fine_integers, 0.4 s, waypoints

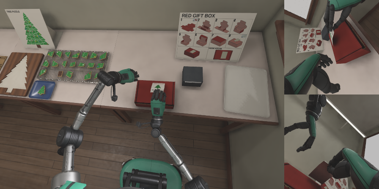R 604 -33 958, 96 -1 -29, 29 6 96, 0, tips 16 40 124, 21 50 126, 4 51 125, -13 46 121, -28 49 109. L 666 143 957, 36 25 -90, -34 93 13, 70, tips 15 -5 124, 21 -90 125, 4 -89 125, -12 -90 122, -28 -91 109. Base. Camera 267 -93 1764, 36 16 -92, 13 -98 -12
60362,-3294,95761,13778,14439,10077,0,1624,4036,12389,2082,5046,12563,429,5066,12488,-1258,4613,12061,-2776,4938,10906,66591,14327,95692,-4416,26829,2751,6961,1467,-481,12414,2149,-8951,12505,388,-8932,12523,-1247,-8966,12155,-2817,-9115,10860,0,0,0

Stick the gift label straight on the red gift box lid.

60433,-3386,94625,13782,14438,10081,50,1757,5642,11776,1979,3953,12158,450,4680,12294,-1259,4614,12058,-2768,4935,10907,66702,11320,95492,-4583,27080,2726,6970,1472,-456,12414,2140,-8940,12563,391,-8947,12525,-1243,-8982,12155,-2804,-9122,10879,-7,1,0
